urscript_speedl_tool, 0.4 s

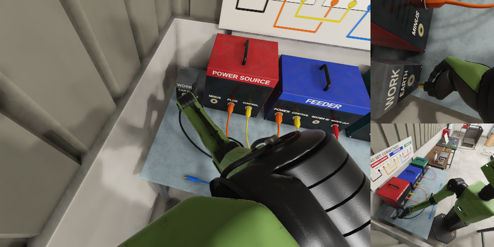R -14 724 569, -49 53 69, 63 77 -14, 17, tips 10 30 124, 23 59 124, 2 64 126, -10 44 56. Base. Head -33 58. Camera 800, 0 85 53, 100 0 0

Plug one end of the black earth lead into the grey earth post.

speedl(in_tool([0.050, 0.001, 0.027, 0.22, 0.26, 0.14]), a=5)
rq_move(252)
set_thumb([0.002, 0.001, 0.000])
set_index([0.001, 0.004, 0.002])
set_middle([-0.001, 0.000, -0.001])
set_ring([0.000, 0.000, 0.000])
set_base([0.000, 0.000, 0.000])
set_head([0.00, 0.00])
